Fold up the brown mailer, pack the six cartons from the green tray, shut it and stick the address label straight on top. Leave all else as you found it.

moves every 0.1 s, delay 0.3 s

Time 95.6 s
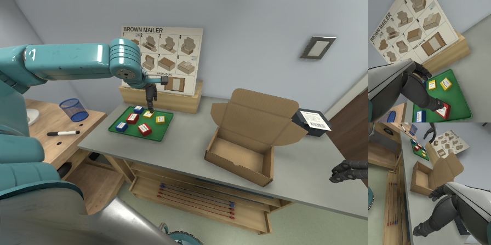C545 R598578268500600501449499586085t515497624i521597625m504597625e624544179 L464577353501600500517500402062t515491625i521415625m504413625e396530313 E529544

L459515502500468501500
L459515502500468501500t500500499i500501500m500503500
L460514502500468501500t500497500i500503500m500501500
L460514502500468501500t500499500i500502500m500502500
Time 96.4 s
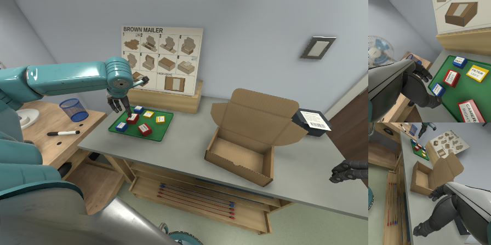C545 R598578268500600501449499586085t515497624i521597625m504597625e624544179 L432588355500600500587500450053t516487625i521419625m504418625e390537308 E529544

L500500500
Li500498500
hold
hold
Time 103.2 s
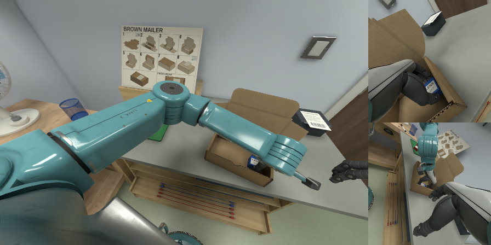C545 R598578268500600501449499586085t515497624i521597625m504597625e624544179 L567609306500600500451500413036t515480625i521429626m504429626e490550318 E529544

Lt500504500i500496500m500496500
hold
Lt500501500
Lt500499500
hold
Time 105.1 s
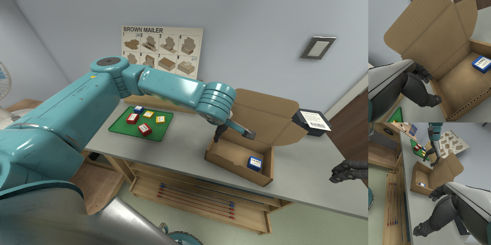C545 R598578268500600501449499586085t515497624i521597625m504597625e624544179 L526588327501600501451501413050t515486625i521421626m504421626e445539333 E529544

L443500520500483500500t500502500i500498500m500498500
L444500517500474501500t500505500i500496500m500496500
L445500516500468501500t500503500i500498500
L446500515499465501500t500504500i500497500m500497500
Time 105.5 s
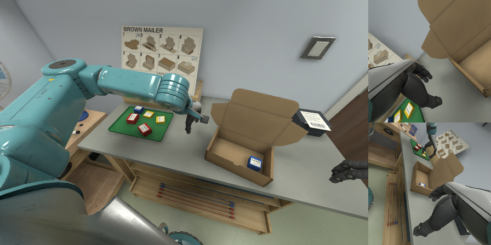C545 R598578268500600501449499586085t515497624i521597625m504597625e624544179 L502588337501600500463501407057t515489625i521417626m504417626e420540328 E529544

L446501515500464501500
L446503515500464501500e479500488
L445505514500464501500e477500486
L445505514500464500500e479501485
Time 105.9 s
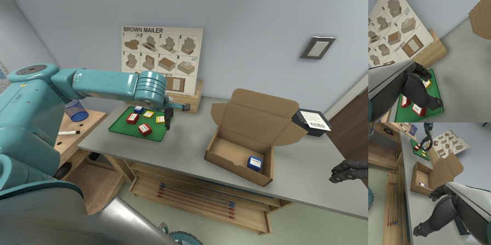C545 R598578268500600501449499586085t515497624i521597625m504597625e624544179 L479588344500600500511500401064t515493625i521414626m504414626e408541323 E529544

L449505513500467501500
L468504508500479501500
L488501503
hold
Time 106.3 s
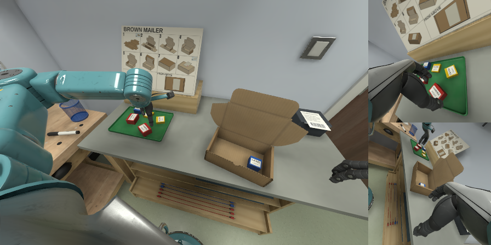C545 R598578268500600501449499586085t515497624i521597625m504597625e624544179 L456590350501600500557499418065t515494625i521413626m504414626e399542317 E529544

hold
hold
hold
L500516501500499500500i500499500m500499500
L500530501t500501500m500498500
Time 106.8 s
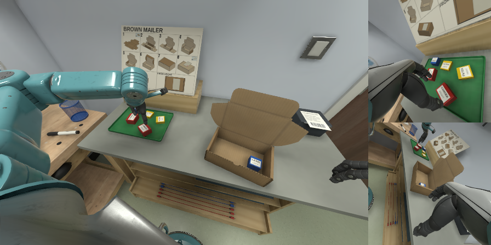C545 R598578268500600501449499586085t515497624i521597625m504597625e624544179 L453590350500600500563500422065t515494625i521413626m504414626e397542316 E529544

L500534501500499500500
L500530500
L500526500
L500521500t500499500i500501500m500503500
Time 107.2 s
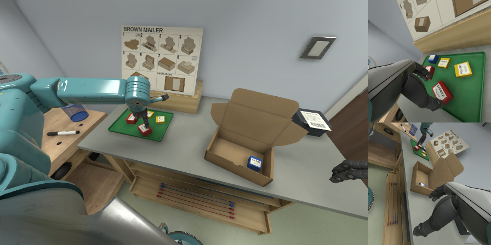C545 R598578268500600501449499586085t515497624i521597625m504597625e624544179 L453600351500600500564500423067t515494625i521413626m504412626e398545316 E529544

L500513500t500497500i500503500m500505500
Lm500505500
Li500503500m500505500
Lt500497500i500503500m500505500
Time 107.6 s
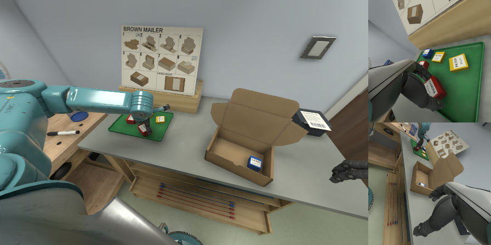C545 R598578268500600501449499586085t515497624i521597625m504597625e624544179 L453609351500600500564500423064t515493625i521414626m504414626e399547317 E529544

Li500504500m500506500
Lt500497500i500504500m500506500
Lt500497500i500504500m500501500
Lt500502499i500505499m500500499
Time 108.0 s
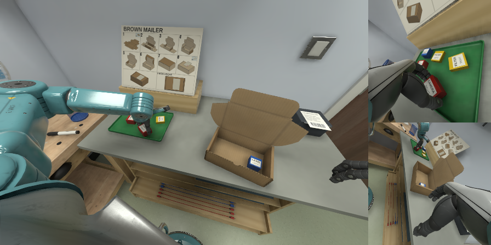C545 R598578268500600501449499586085t515497624i521597625m504597625e624544179 L453609351500600500564500423057t515491625i521417626m504420626e399547317 E529544

Li500506499
Lt500497500i500502500m500503500
Lt501488500i500503500m500504500
Lt501482499i500506499m500506499
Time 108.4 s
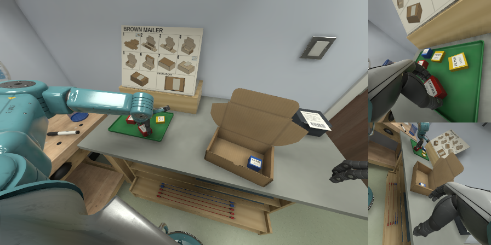C545 R598578268500600501449499586085t515497624i521597625m504597625e624544179 L453609351500600500564500423054t515491624i521422625m504421625e399547317 E529544

Lt501483498i500509498
Lt501483498i500511498m500508498
hold
hold
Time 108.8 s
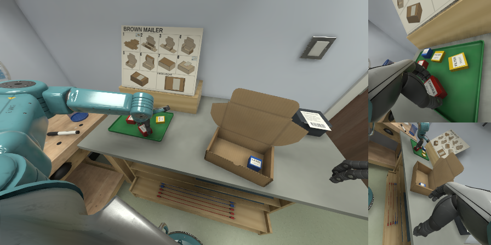C545 R598578268500600501449499586085t515497624i521597625m504597625e624544179 L453609351500600500564500423051t515489624i521423625m504423626e399547317 E529544

L500482500t500483498
L502465500500501500500
L513458497500507500500e503485503
L527461493500514500500
L542468489500521500500
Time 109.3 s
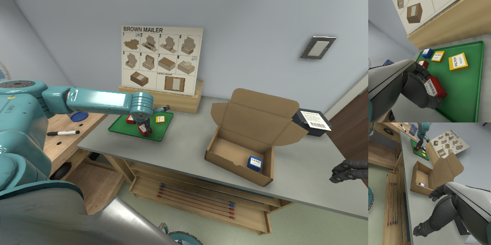C545 R598578268500600501449499586085t515497624i521597625m504597625e624544179 L453604351500600500564500423051t515489624i521423625m504423625e398546316 E529544

L552476486500527501500
L558484485500531501500
L561491485500532500500e534493518
L561496484499532499500e534494516
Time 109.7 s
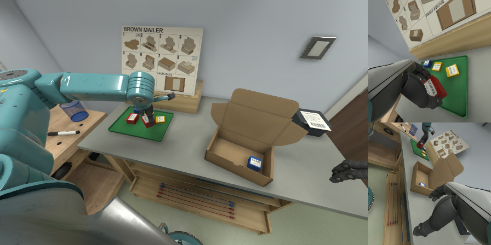C545 R598578268500600501449499586085t515497624i521597625m504597625e624544179 L466589347500600500544500410051t515489624i521423625m504423625e406541322 E529544

L561499483499532499500e535496514
L561501482500532499500e536499512
L561500481500532499500e537499510
L560500477500528499500e541501509
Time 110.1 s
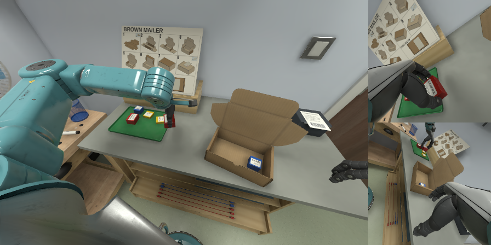C545 R598578268500600501449500586085t515497624i521597625m504597625e624544180 L488586341499600500505500400051t515489624i521423625m504423625e417539327 E529544

L559500475500522499500e547500507
L558501472500513499500e555499504
L557503470e563499499
L555506470e566502493
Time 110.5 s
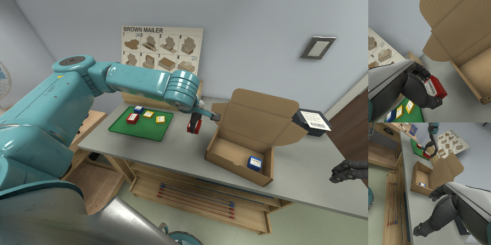C545 R598578268500600501449500586085t515497624i521597625m504597625e624544179 L517586331500600500458500409051t515489624i521423625m504423625e439538333 E529544

L554508472500500500500e561504489
L552509475e556505485
L546508478e548505483
L528505487
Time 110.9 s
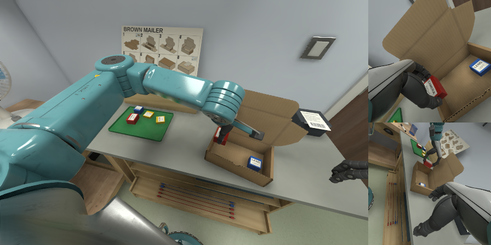C545 R598578268500600501449500586085t515497624i521597625m504597625e624544180 L540588319500600500451500413051t515489624i521423625m504423625e466539330 E529544

L510502496
hold
L499500501500500499500
hold
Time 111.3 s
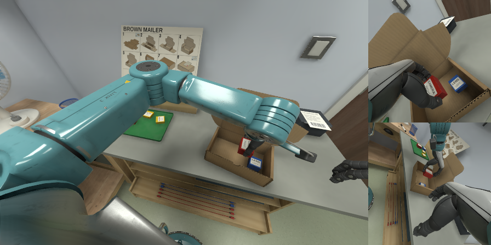C545 R598578268500600501449500586085t515497624i521597625m504597625e623544180 L555590311499600500451500413051t515489624i521423625m504423625e479540325 E529544

L501508500
L502523501
L503533501
L503534500
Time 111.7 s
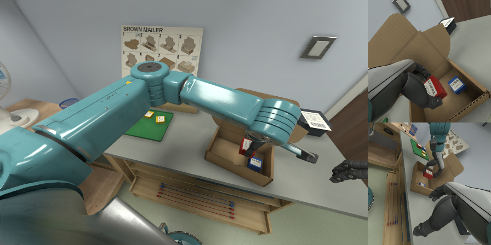C545 R598578268500600501449499586085t515497624i521597625m504597625e624544179 L556591311500600500451500413051t515489624i521423625m504423625e479541325 E529544

L502529500e502514498
L501523499e501510498
L501515500t500492499i500505499m500504499
L500508500t499500500i500501500m500501500
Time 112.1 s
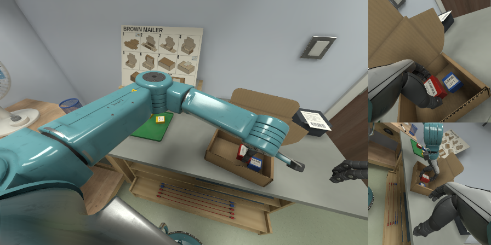C545 R598578268500600501449499586085t515497624i521597625m504597625e624544179 L557603311500600500451500413051t515489624i521423625m504423625e480548324 E529544

Lt500501500i500499500m500499500
Lt500501500i500498500m500498500
Lt500501500i500497500m500497500
Lt500502500i500497500m500497500
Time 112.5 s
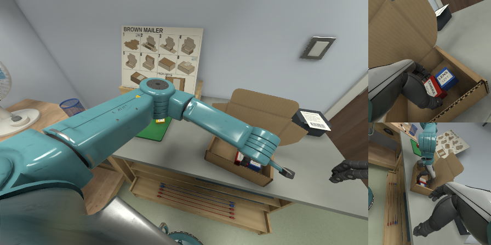C545 R598578268500600501449499586085t515497624i521597625m504597625e624544179 L557609312500600500451500413053t515491624i521423625m504423626e480551324 E529544

Lt500503500i500495500m500494500
Lt500502500
Lt500499500i500497500
Lt500498500
hold
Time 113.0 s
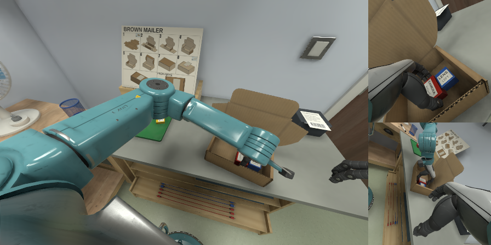C545 R598578268500600501449499586085t515497624i521597625m504597625e624544179 L557609312500600500451500413060t515493624i521418625m504418626e480551324 E529544

hold
L499478500
L495458502
L480453508e479472511
L463462515e464476515
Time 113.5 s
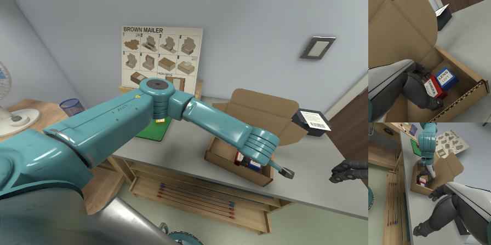C545 R598578268500600501449499586085t515497624i521597625m504597625e624544179 L557609312500600500451500413062t515492624i521415625m504415626e480551324 E529544

L450474522e449484517
L444485527e439491515
L441494530e431497511
L440498532i500499500e428500504
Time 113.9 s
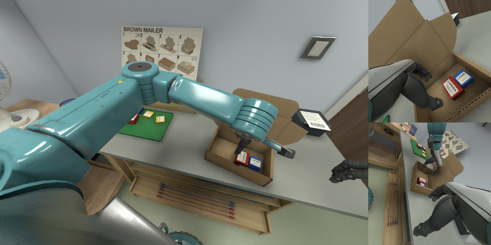C545 R598578268500600501449499586085t515497624i521597625m504597625e624544179 L544590317501600501451501413062t515492624i521415625m504415626e466540330 E529544

L439500532e426502497
L439500532e428502489
L439501530500497501500e431502483
L439500529500494501500m500499500e434502477
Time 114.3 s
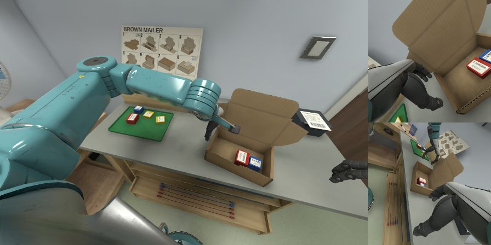C545 R598578268500600501449499586085t515497624i521597625m504597625e624544179 L522588329501600501451501413062t515492624i522415625m504415626e444539333 E529544

L438500528499493500500e439503471
L438500528499492500500t500501500e443503467
L438501527500491501500e450503465
L438500527500491501500
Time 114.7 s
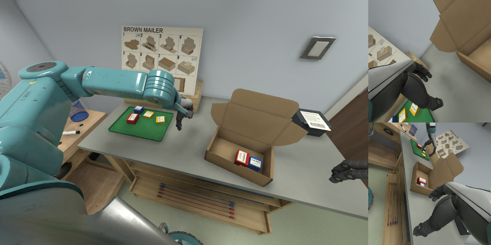C545 R598578268500600501449499586085t515497624i521597625m504597625e624544179 L493588343500600500457500410062t515492624i522415625m504415625e408541323 E529544

L438500527500491500500
L437500528500491500500
L438500528500491501500
L438501527500491501500
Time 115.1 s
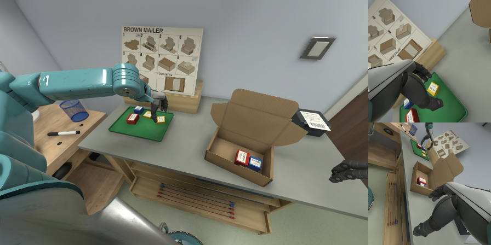C545 R598578268500600501449499586085t515497624i521597625m504597625e624544179 L470588353500600500467500406063t515493624i522415625m504414625e393542312 E529544

L440507526500492500500
L445511524501493500500e488503480
L465509515501495501500e493503489
Le497502497
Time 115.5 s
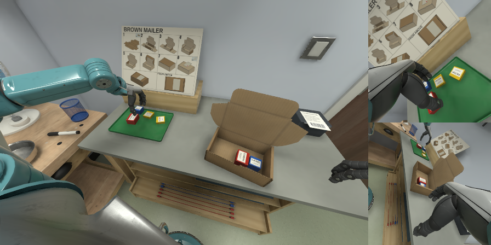C545 R598578268500600501449499586085t515497624i521597625m504597625e624544179 L441589367500600499480500402063t515493624i522415625m504414625e380542295 E529544

L500500501
L501500500500500500500
hold
hold
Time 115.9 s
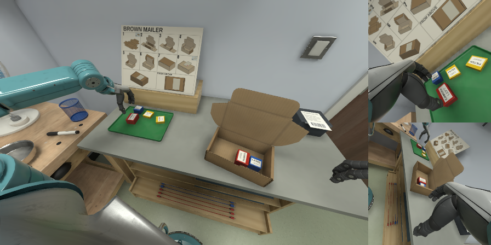C545 R598577268500600501449499586085t515497624i521597625m504597625e624544179 L432591370500600500484500401063t515493624i522415625m504414625e378542292 E529544

L501515499i500499500m500499500
L502529499500501500500
L501533499
L500529499
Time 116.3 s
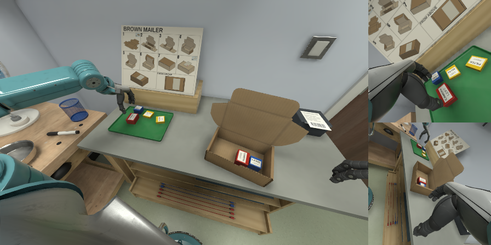C545 R598577268500600501449499586085t515497624i521597625m504597625e624544179 L432592370500600500484500401063t515493624i522415625m504414625e378542292 E529544

L500525499
L500521500t500497500i500504500m500503500
L500513500t500495500i500506500m500505500
Lt500495500i500506500m500505500
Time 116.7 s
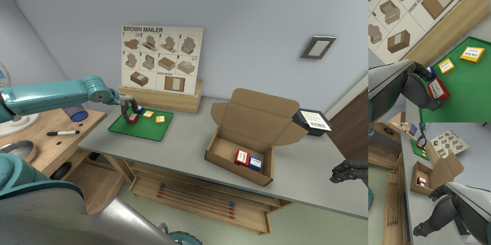C545 R598577268500600501449499586085t515497624i521597625m504597625e624544179 L433605370500600500484500401064t515493624i522414625m504414625e379543293 E529544

Lt500495500i500505500m500505500
Lt500496500i499500500m500505500
Lt500501500m500505500
Lt500495500i500504500m500501500
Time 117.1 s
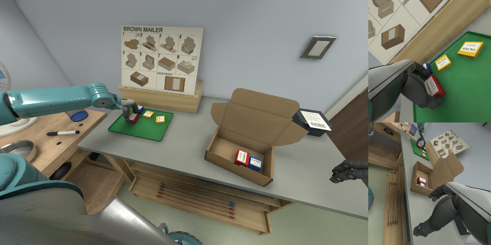C545 R598577268500600501449499586085t515497624i521597625m504597625e624544179 L433609370500600500484500401055t515489624i522419625m504418626e379543294 E529544

Lt501488499i500508500m501503499
Lt501482498i500511499m501504499
hold
Lt501483498i500511499m500507499
